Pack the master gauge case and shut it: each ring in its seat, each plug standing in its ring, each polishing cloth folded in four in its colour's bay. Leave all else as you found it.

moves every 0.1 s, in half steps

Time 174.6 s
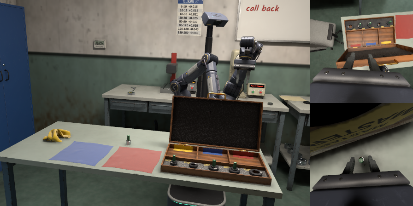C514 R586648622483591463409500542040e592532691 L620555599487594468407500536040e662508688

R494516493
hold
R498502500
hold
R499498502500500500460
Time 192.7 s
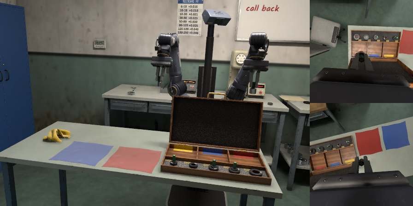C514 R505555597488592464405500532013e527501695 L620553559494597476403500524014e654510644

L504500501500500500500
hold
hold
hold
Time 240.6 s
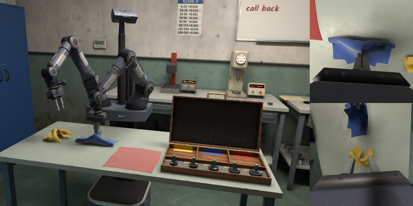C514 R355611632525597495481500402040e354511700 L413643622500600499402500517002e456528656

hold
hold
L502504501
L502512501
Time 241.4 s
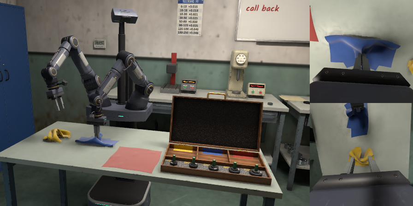C514 R355611632525597495481500402040e354511700 L414649622500600500402500517002e454531654

L500522502
L500516502500500500528
L500508500
hold
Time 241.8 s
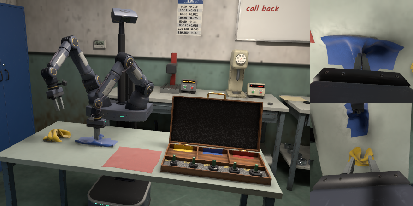C514 R355611632525597495481500402040e354511700 L414653622500600500402500517007e452533652

L502500501
hold
hold
L502494501
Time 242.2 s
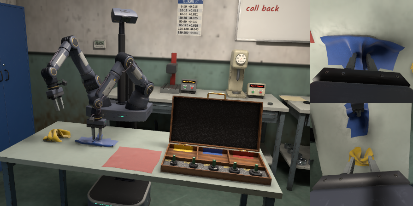C514 R355611632525597495481500402040e354511700 L414653622500600500402500517030e452533652

L501478504
L503458503500500500506
L510438498
L516430490500504500500
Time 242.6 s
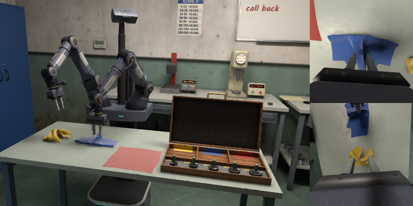C514 R355611632525597496481500402040e354511700 L415644621500600499402500518030e455529655

L518448488500514500500
L514476490500526500500
L512492491500534500500
L512492491500536500500
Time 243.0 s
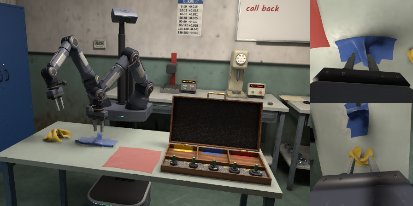C514 R355611632525597496481500402040e354511700 L417639619500600499407500536036e461526655

L514494490500536500500
L514494490500534500500
L514494489500534500500
L514494489500536500500
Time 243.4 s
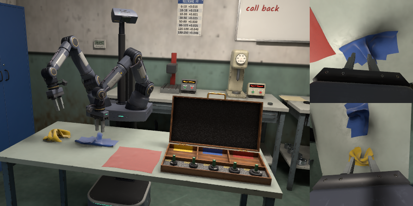C514 R355611632525597495481500402040e354511700 L420638617500600500417500556036e465526653

L516496490500536500500
R502500501 L518496490500536500500
R509506496500500502500 L520496487500534500500
R518514490501500504503 L518496488500534500500
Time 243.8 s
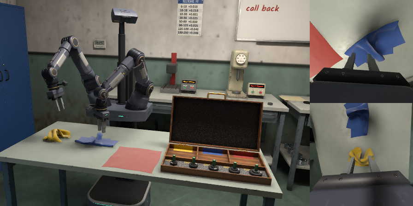C514 R356612631525597496481500402040e354511699 L424637614500600500436500577036e470527651

R528522481502500508500 L518498488500534500500
R536528477502500510500 L518498488500536500500
R541530474500500510500 L517498486500534500500
R544532475500500510503 L517498486500534500500
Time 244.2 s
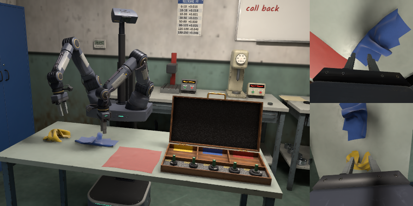C514 R364618626518598497481500402043e358513693 L427637610500600500457500590036e474529649

R544534475500500510495 L516498488498534500500
R545534473502500510500 L518498488500536500500
R541532474502500510500 L518496488500536500500
R542532476502500510497e545518455 L518498488500534500500
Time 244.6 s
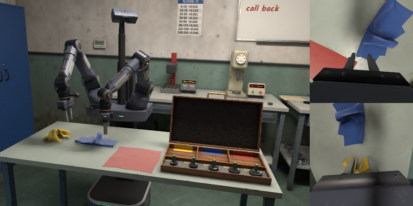C514 R372625620511599499481501402036e364516684 L431636607500600500482500598036e478530648

R542534476500500510500 L518498488498534500500e524512488
R544536475500500510500 L518498488500536500500
R541536474500500510500 L518498488500536500500
R541532474502500510500 L516498488500534500500
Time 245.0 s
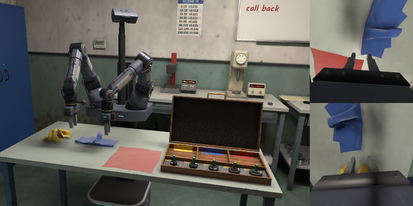C514 R380632616505600500481500402036e374521675 L434636605500600500504500600036e483532646

R536524479502500508500 L514498490500528500500
R525518486499500506500 L511498493500520500500
R513508495499500504500 L506498499500510500500
hold
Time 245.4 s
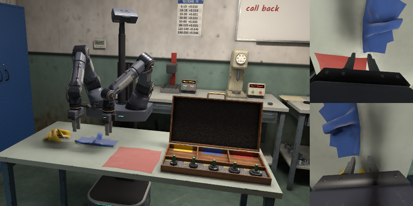C514 R386636612500600500481500402036e380524671 L436636603500600500519500598036e485533645

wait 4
L499498502
hold
hold
hold
R501506512500500498500 L503506514
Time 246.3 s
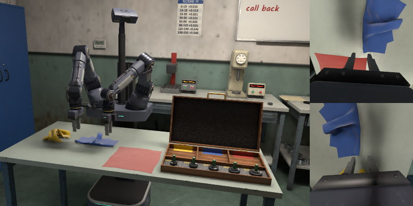C514 R386636612500600500481500402036e381524671 L436636603500600500519500598036e485533645

R502514524 L506514525500500502500
R501522541499500496500 L509520539499500504500
R504526552499500494503 L513526546499500506503
R503530557499500494500 L514530552501500506500
